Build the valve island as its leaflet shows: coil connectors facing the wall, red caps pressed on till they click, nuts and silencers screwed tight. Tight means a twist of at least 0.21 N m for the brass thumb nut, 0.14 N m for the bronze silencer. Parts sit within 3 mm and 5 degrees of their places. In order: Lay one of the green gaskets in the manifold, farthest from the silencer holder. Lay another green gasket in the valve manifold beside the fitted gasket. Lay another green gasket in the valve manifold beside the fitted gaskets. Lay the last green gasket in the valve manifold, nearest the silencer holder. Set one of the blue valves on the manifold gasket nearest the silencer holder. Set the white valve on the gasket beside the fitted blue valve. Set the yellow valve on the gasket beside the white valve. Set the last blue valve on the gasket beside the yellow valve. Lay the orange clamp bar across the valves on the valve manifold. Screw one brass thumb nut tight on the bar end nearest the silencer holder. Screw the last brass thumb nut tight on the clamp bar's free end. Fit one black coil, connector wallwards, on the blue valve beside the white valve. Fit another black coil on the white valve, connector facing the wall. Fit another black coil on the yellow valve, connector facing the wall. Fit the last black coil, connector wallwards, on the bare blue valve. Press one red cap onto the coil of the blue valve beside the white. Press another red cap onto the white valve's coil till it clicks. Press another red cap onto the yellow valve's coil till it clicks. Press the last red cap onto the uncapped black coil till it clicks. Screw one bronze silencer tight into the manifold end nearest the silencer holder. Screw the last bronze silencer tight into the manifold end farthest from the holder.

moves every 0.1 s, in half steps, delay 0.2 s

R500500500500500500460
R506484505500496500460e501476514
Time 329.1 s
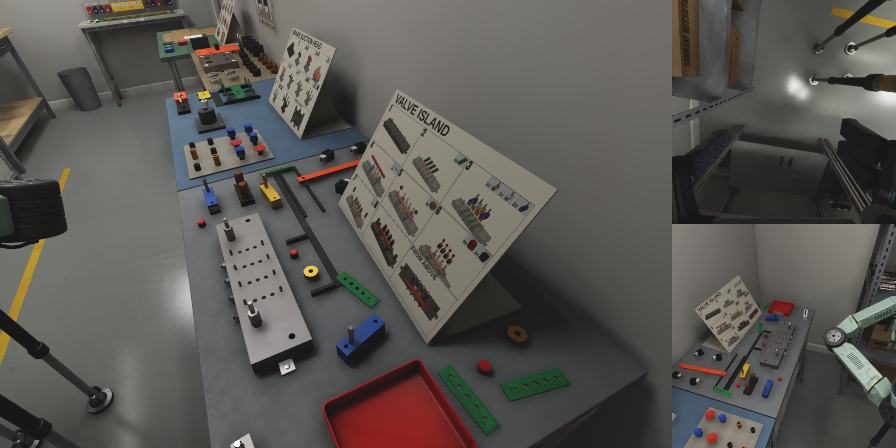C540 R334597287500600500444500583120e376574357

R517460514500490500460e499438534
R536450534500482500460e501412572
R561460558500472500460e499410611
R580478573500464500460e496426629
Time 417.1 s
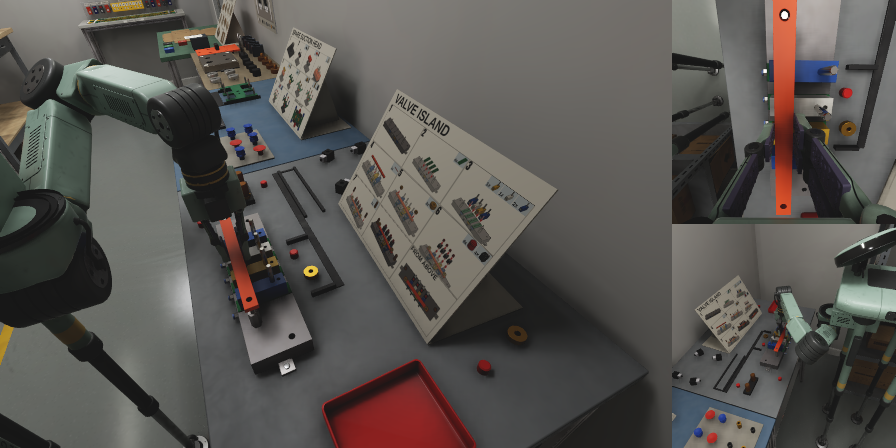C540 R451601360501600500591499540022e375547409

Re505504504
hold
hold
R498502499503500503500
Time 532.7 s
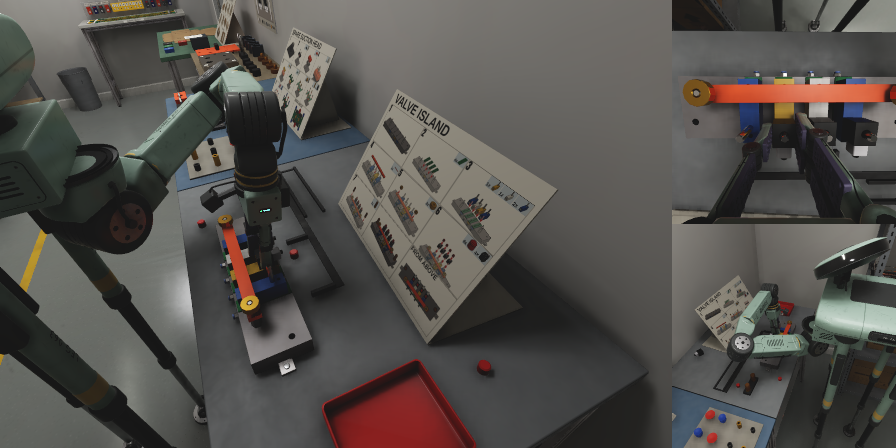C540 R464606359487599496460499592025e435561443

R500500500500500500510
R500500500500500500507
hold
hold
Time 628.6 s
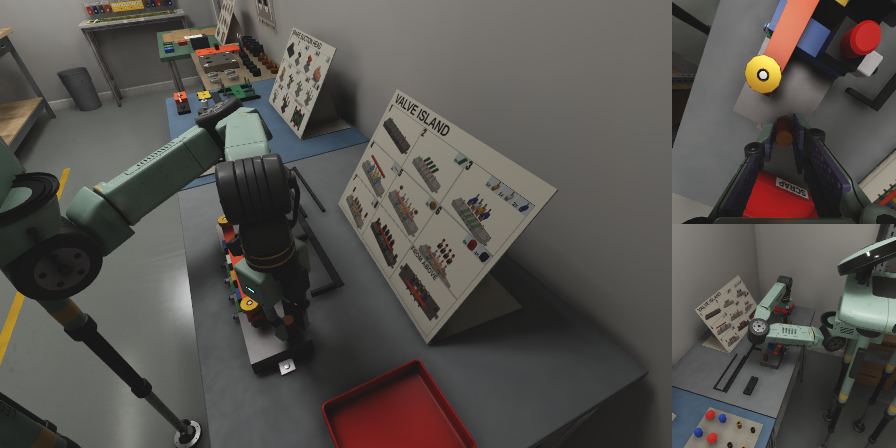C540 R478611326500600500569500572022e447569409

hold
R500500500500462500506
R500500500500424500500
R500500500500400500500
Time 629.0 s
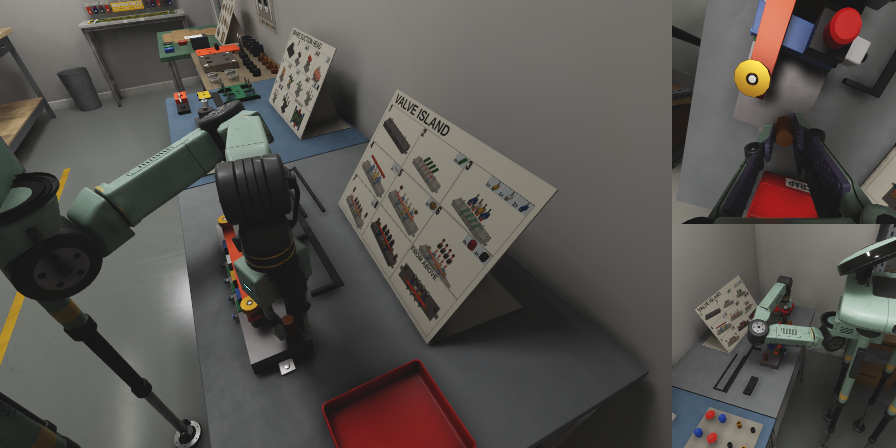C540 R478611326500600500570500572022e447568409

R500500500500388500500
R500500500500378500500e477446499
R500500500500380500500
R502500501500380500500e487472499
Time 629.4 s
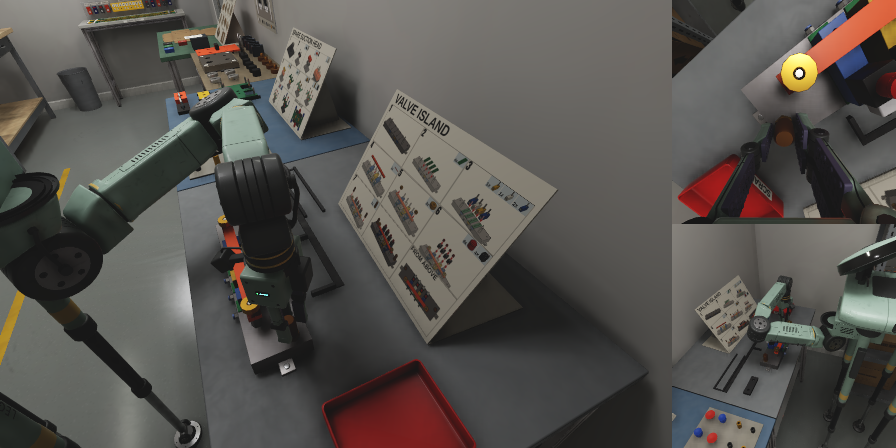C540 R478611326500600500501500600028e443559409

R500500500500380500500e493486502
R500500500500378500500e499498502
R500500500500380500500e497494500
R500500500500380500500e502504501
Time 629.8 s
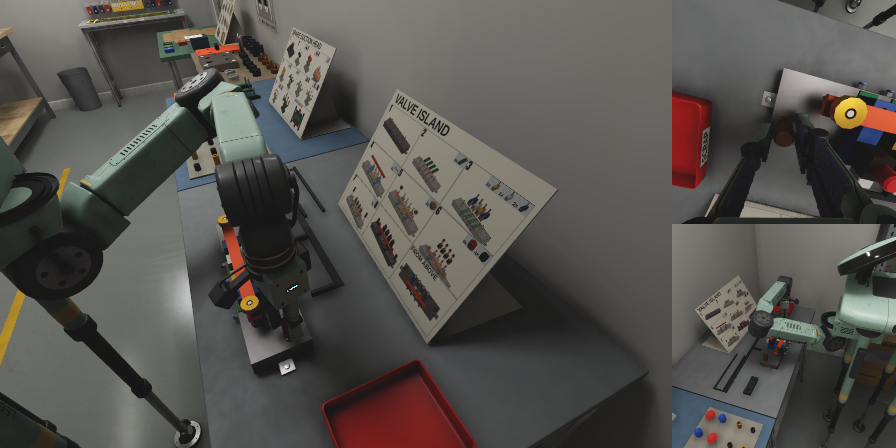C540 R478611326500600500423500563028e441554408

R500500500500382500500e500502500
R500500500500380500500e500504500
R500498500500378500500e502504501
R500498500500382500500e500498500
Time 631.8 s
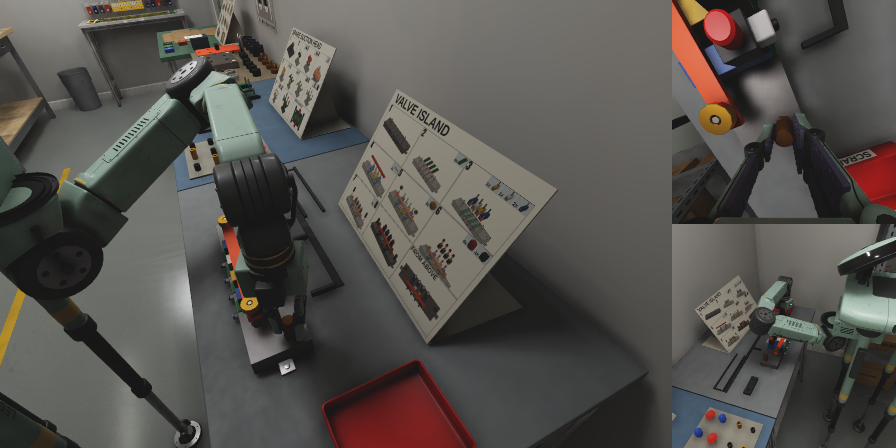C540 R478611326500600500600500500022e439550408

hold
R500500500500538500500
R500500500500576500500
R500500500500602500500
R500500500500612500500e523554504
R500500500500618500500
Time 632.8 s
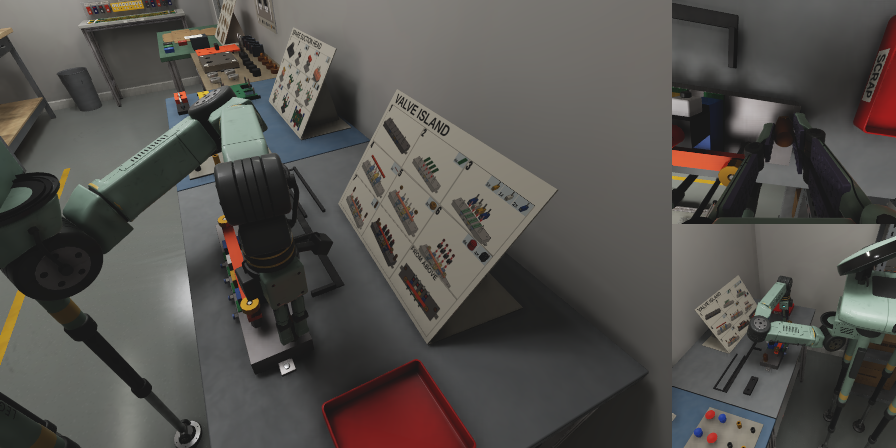C540 R478611326500600500533500406022e445564409

R498500499500618500500e501502498
R500500500500618500500e498496499
R500500500500622500500e501502498
R500500500500622500500e499498502
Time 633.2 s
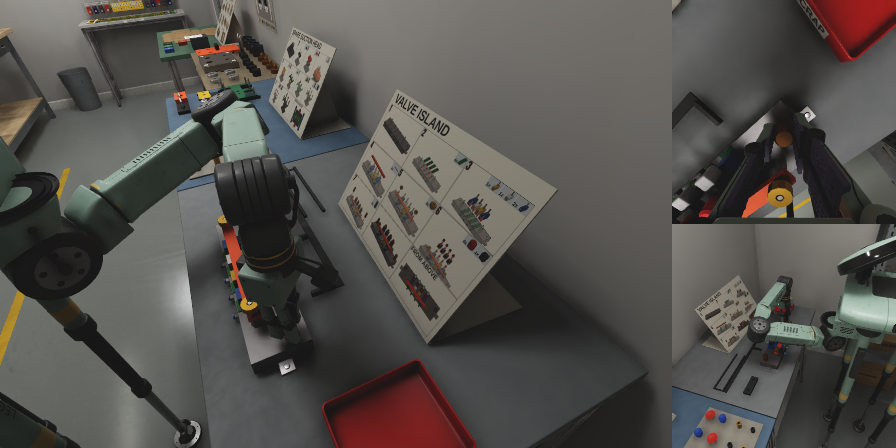C540 R478611326500600500439500421022e445565409

R500500500500620500500e501502498
R500500500500620500500e498496499
R500500500500618500500e501502498
R500500500500620500500e499498502
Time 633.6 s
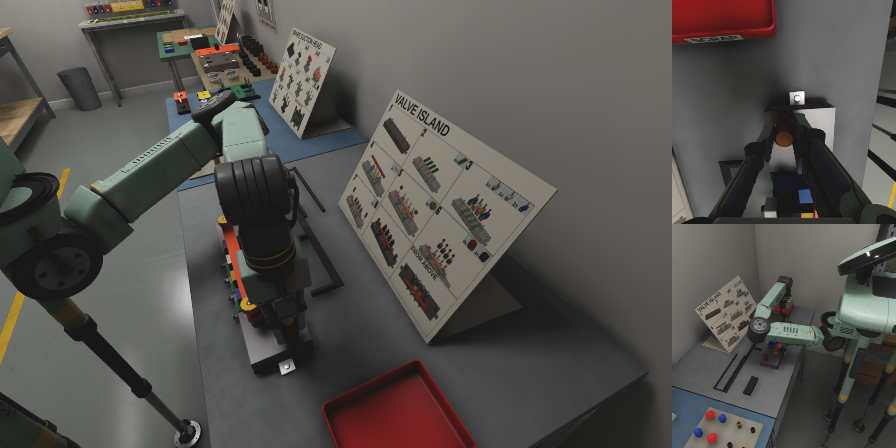C540 R478611326500600500401500487022e445565409

R500500500500620500500e501500498
R499500502500622500500e498494499
R500500500500622500500e501502498
R500500500501622498500e503506500
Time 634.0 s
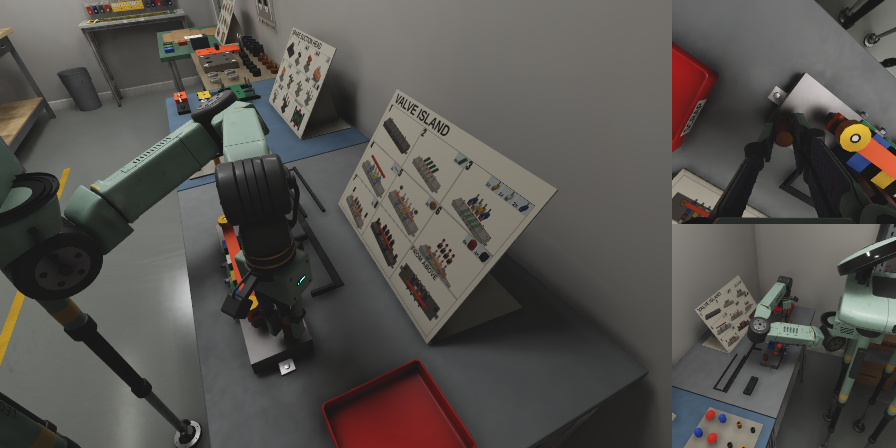C540 R478611326500600500427500568022e445564409

R500500500501622498500e503504500
R500500500500620500500e500498500
R500500500500616500500e499500502
R500500500500602500500
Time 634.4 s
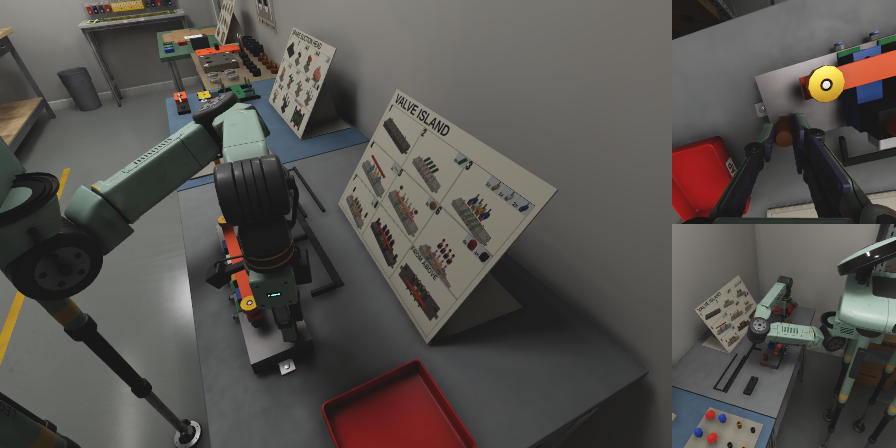C540 R478611326500600500509500600022e445565409

R500500500500582500500
R500500500500546500500
R500500500500516500500
hold
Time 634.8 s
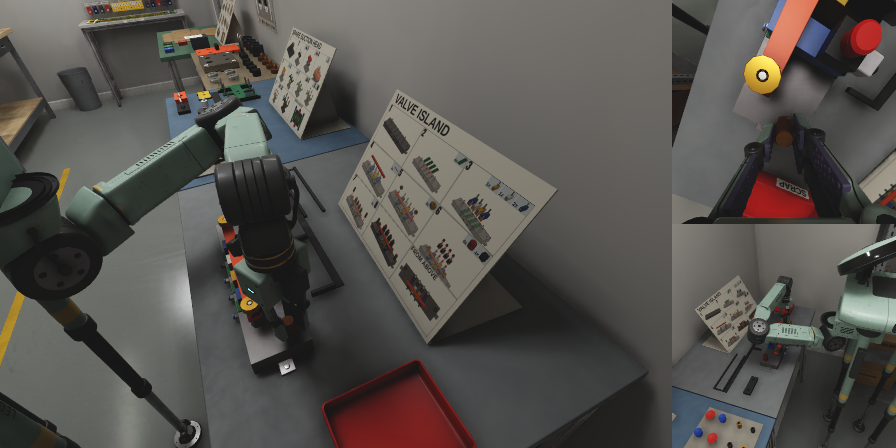C540 R478611326500600500570500572022e447569409

hold
R500500500500464500506
R500500500500426500500e486462501
R500500500500400500500
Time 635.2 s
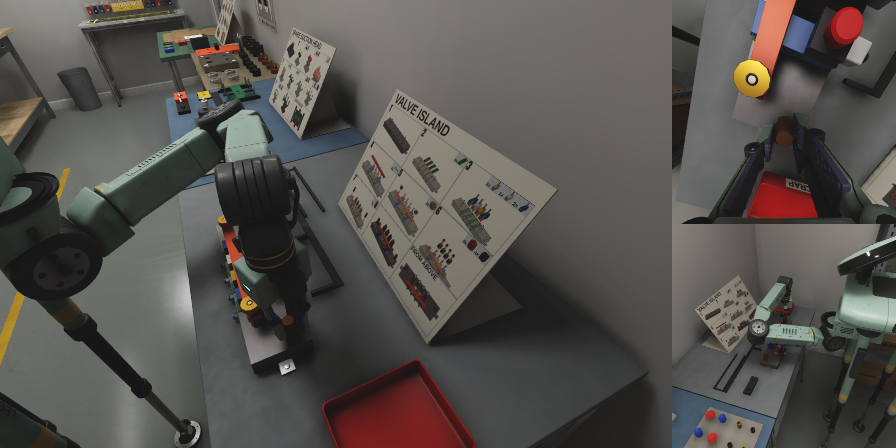C540 R478611326500600500564500576023e446568409

R500500500500388500500
R500500500500384500500
R502500501500384500500
R500500500500384500500e490478499
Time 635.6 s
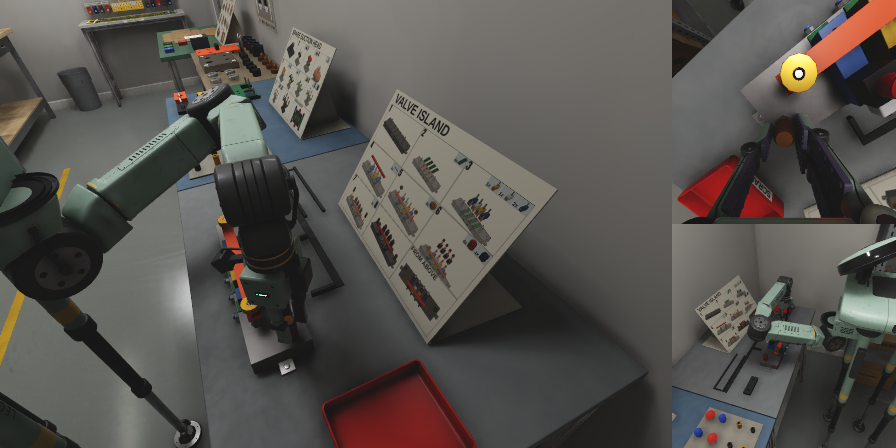C540 R478611326500600500490500600028e443557409

R500500500500380500500e494488500
R500500500498382499500e499506504
R500500500500386500500e500504503
R500500500500382500500e502504501
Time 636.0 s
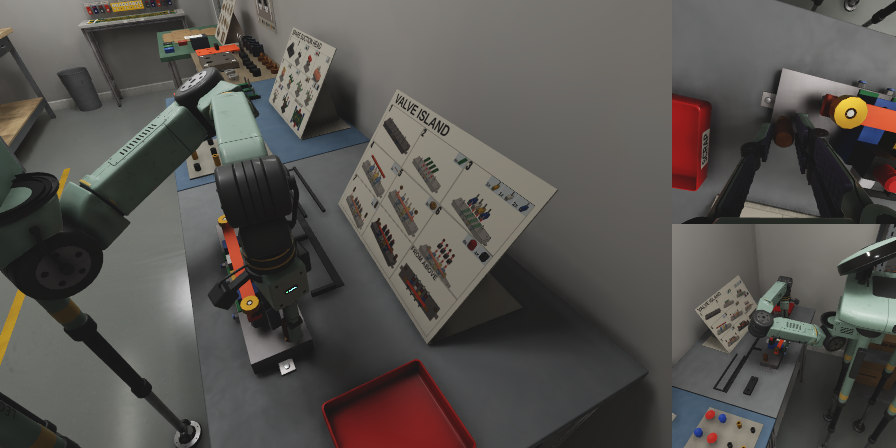C540 R478611326500600500418500558028e441554409

R501500498500382500500e498494499
R500500500500384500500e497496500
R500500500500380500500e502506501
R500500500500384500500e500502500
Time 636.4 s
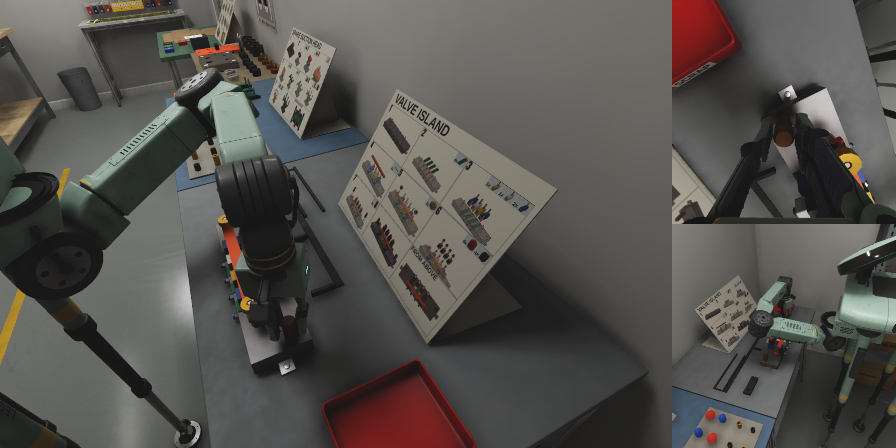C540 R478612326500600500401500484028e441554408

R500500500500384500500e500500500
R500498500500382500500e497494500
R500500500500384500500e502506501
R500500500500400500500e500502500
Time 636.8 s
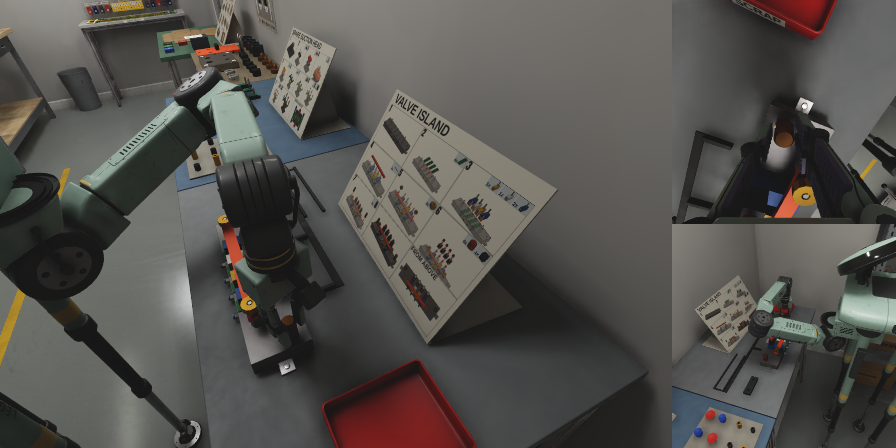C540 R478611326500600500448500414028e441554409

R500500500500422500489
R500500500500456500500
R499500502500484500500
R500500500
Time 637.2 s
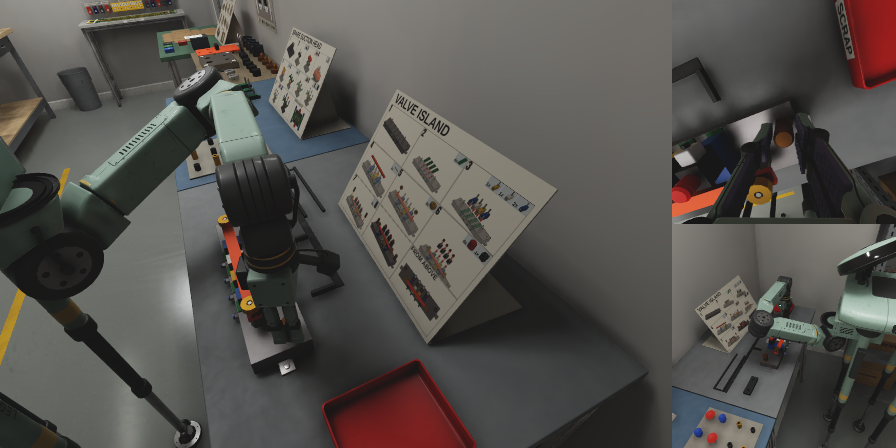C540 R478611326500600500513500401026e440552408

hold
hold
R500500500500502500494
hold
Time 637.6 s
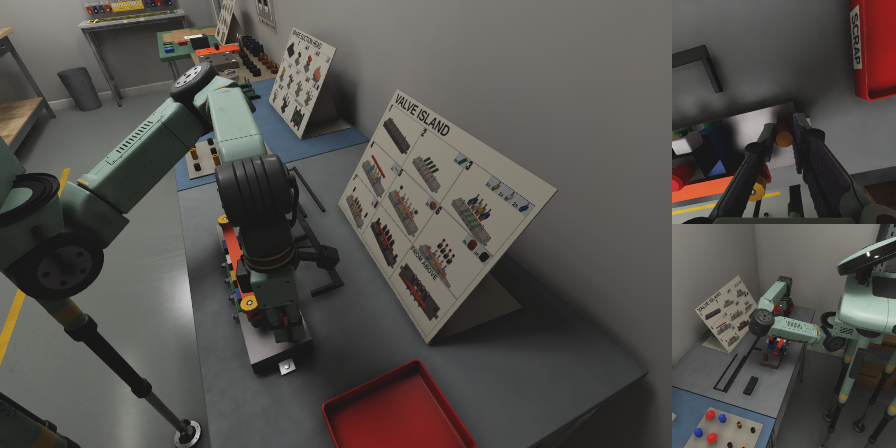C540 R478611326500600500516500401021e440552408

hold
hold
hold
R500500500500536500500
R500500500500574500500
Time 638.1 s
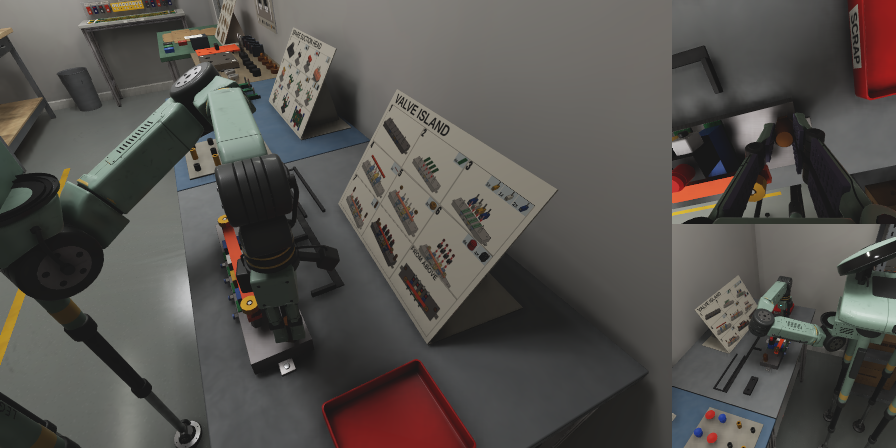C540 R478611326500600500515500401021e440552408

R500500500500598500500
R500500500500610500500
R500500500500618500500e523554501
R500500500500618500500e518540497
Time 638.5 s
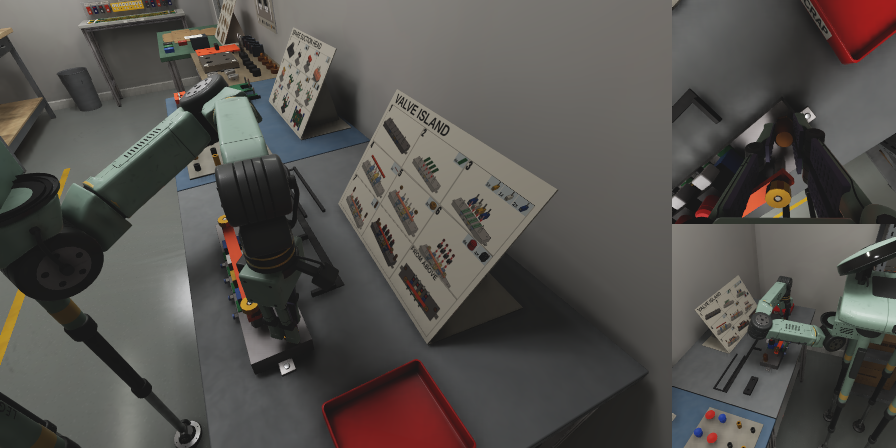C540 R478611326500600500451500413021e443560409

R500500500500616500500e506514500
R500500500500618500500e500502500
R500500500500616500500e497494500
R500500500500618500500e500498500
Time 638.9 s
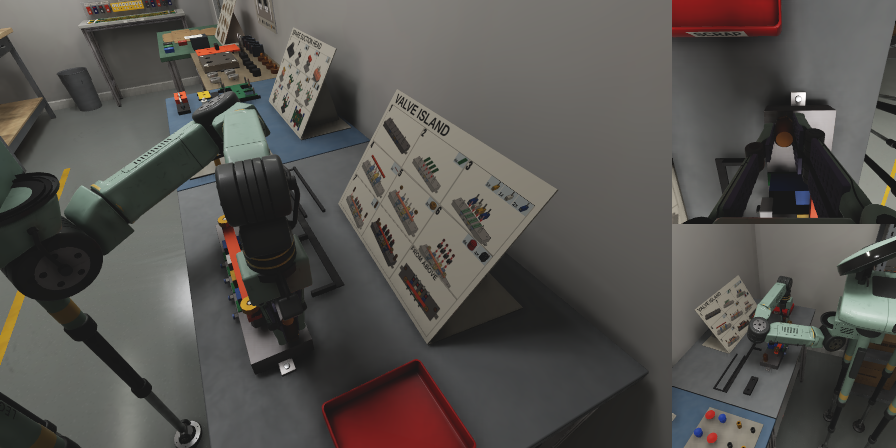C540 R478611326500600500402500482021e445565409

R500500500500616500500e500498500
R499500502500616500500e503510500
R499500502500618500500e500498497
R500500500500618500500e501502498
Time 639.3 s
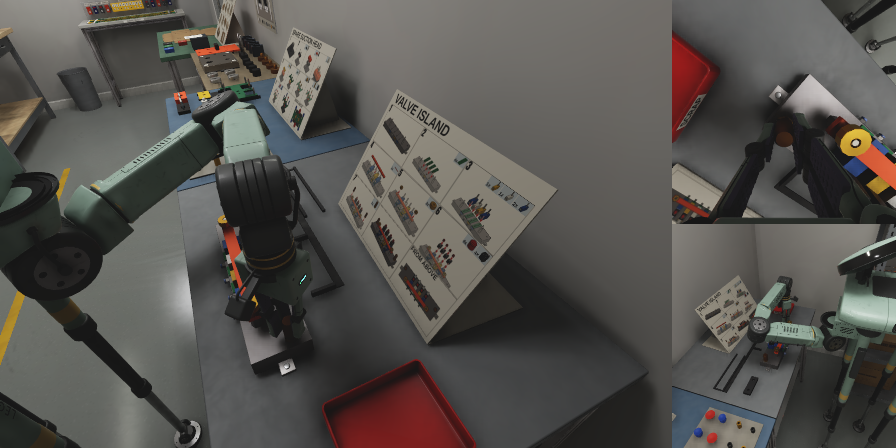C540 R478612326500600500422500563021e445565409

R500500500500496500500e500500500
hold
hold
hold
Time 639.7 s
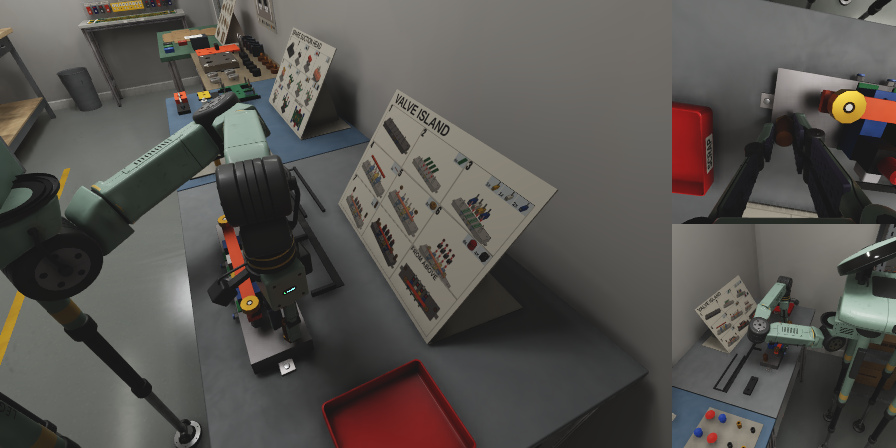C540 R478612326500600500436500577021e445565409

hold
R500500500500520500500
R500500500500542500500e499498502
R500500500500546500500e493484502
R500500500500538500500
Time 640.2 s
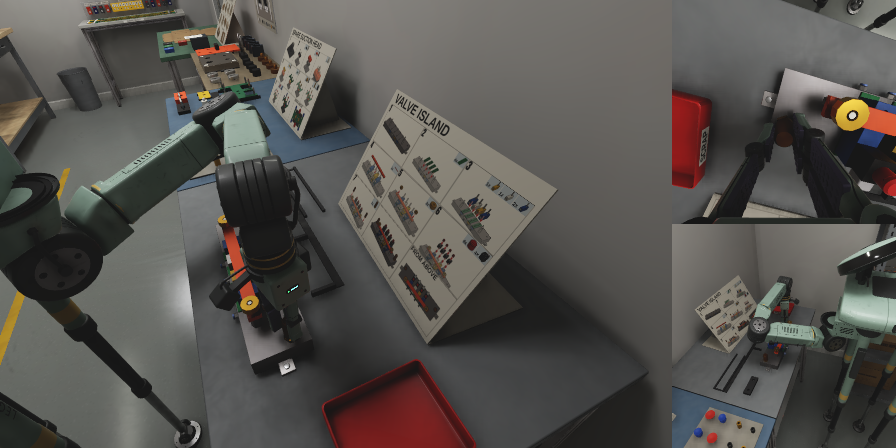C540 R478612326500600500443500583021e445565409

R502500501500524500500
hold
hold
R500500500500500500510
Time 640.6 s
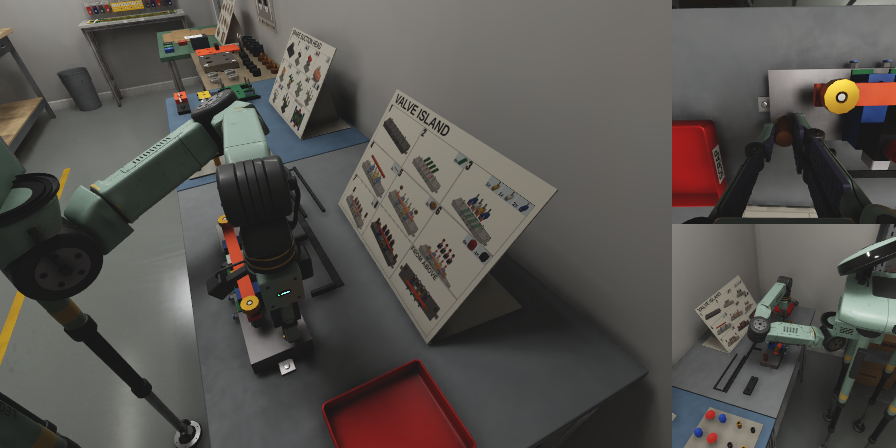C540 R478612326499600500463500593021e445564409

R500500500500500500509
hold
hold
hold
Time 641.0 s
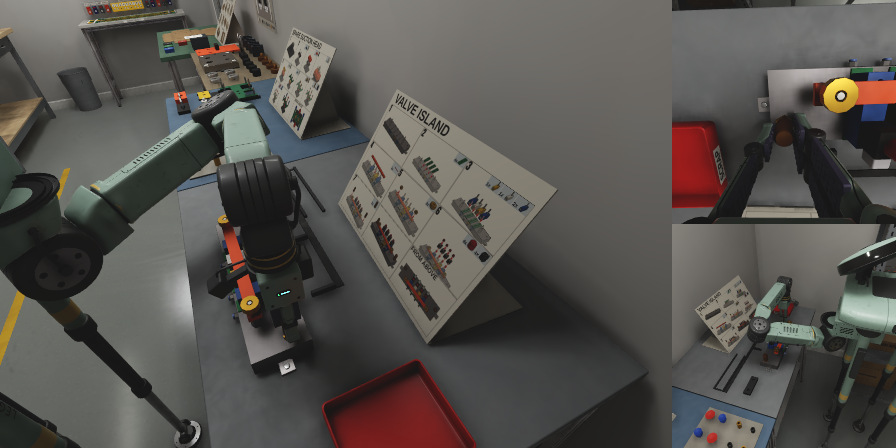C540 R478612326500600500464500593030e445565409

hold
R500480500
R500456500
R498434499
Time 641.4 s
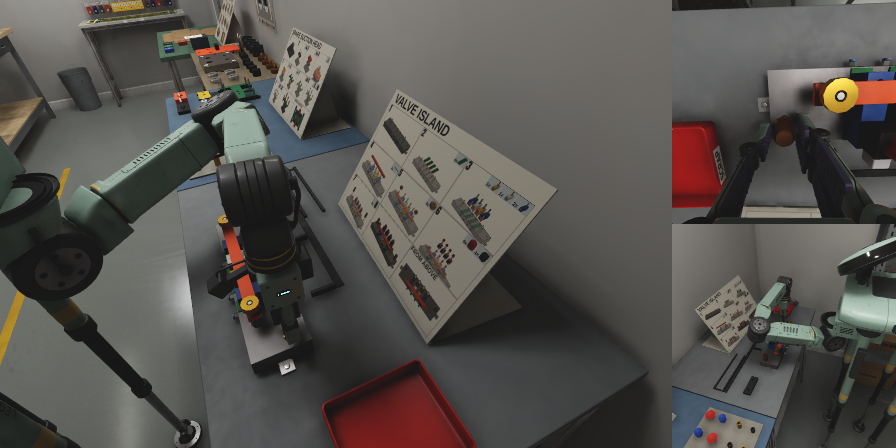C540 R478610326500600500464500593030e445564409

R500422500500500500535
R500414500
R500414500
R500418500
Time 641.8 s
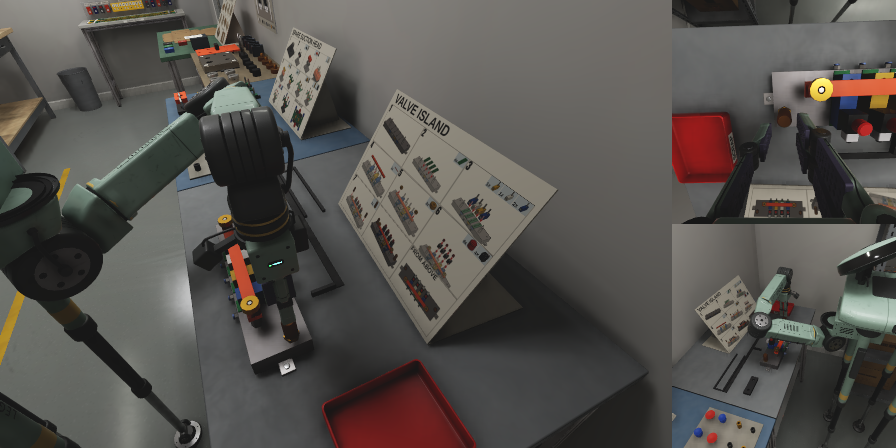C540 R478594326500600500464500593036e444556407

R500428500
R500446500
R500462500
R500480500e494482495
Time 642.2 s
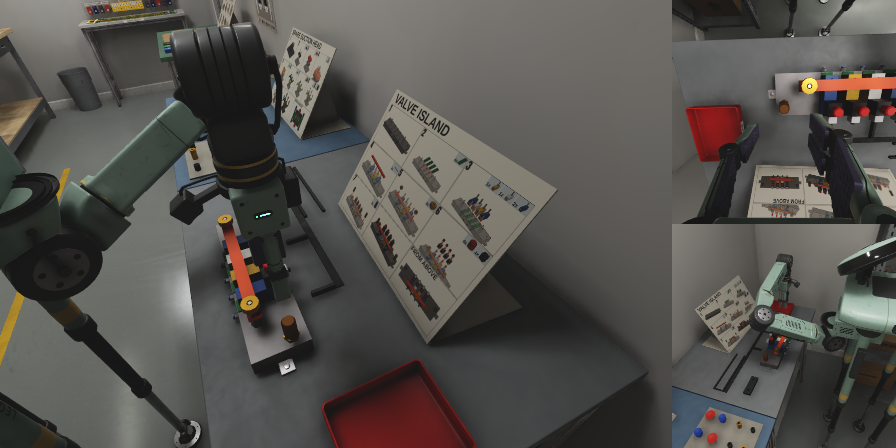C540 R478579326500600500464500593065e444549404

R500494500e496490499
hold
hold
hold
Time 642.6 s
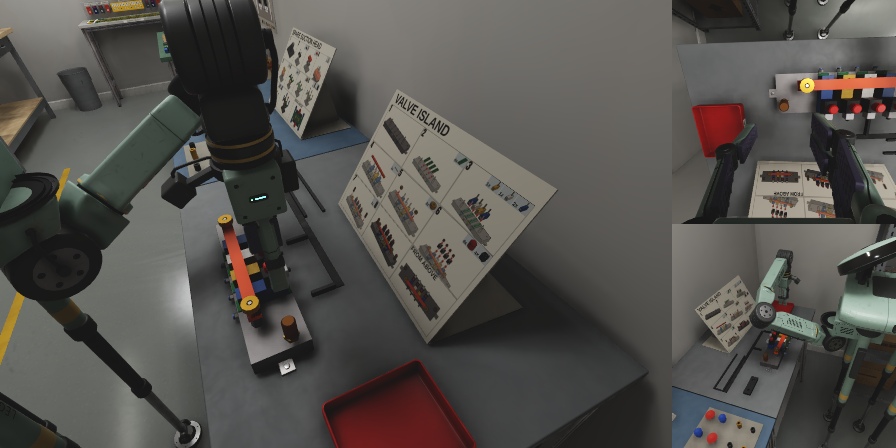C540 R478576326500600500464500593065e443547403

hold
hold
hold
hold
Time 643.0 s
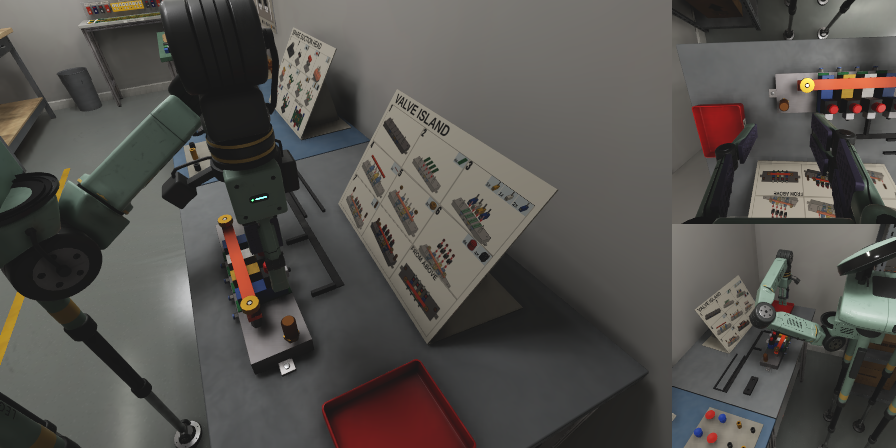C540 R478576326500600500464500593065e443547403

hold
hold
hold
hold
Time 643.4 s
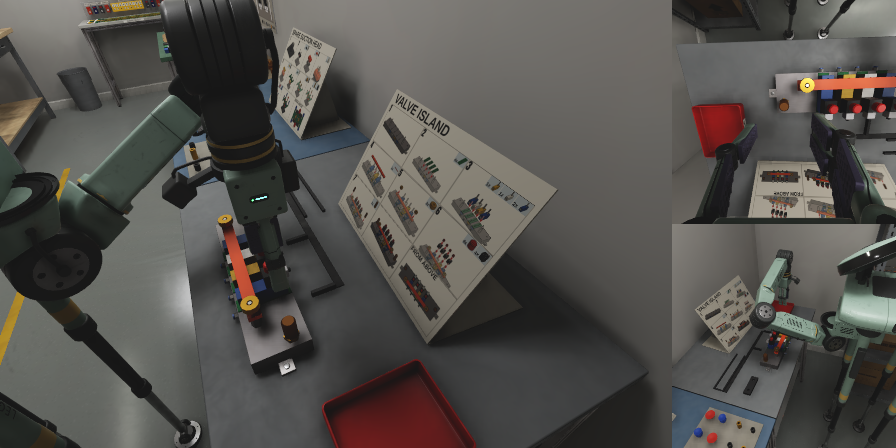C540 R478576326500600500464500593065e443547403

done
